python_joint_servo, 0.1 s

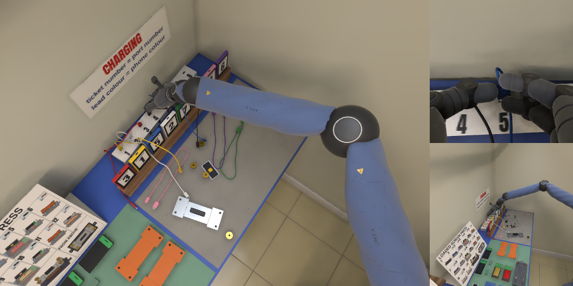R joints 10 103 -42 67 -29 7 -143, 548 -1211 883, 45 -43 -78, -75 -65 -8, 2, tips 0 -16 159, 15 6 161, -15 11 159. Torso joints 595. Base. Camera 427 -610 1880, -8 -35 -94, -98 19 1
arm.servo_j([0.182, 1.806, -0.735, 1.168, -0.505, 0.122, -2.498])
arm.gripper.move(0.002)
arm.move_thumb(0.000, -0.016, 0.159)
arm.move_index(0.015, 0.006, 0.161)
arm.move_middle(-0.015, 0.011, 0.159)
torso.move(0.595)
base.move(0.000, 0.000, 0.000)

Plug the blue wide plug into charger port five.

arm.servo_j([0.188, 1.806, -0.752, 1.160, -0.493, 0.157, -2.504])
arm.gripper.move(0.000)
arm.move_thumb(0.000, -0.011, 0.157)
arm.move_index(0.015, 0.001, 0.158)
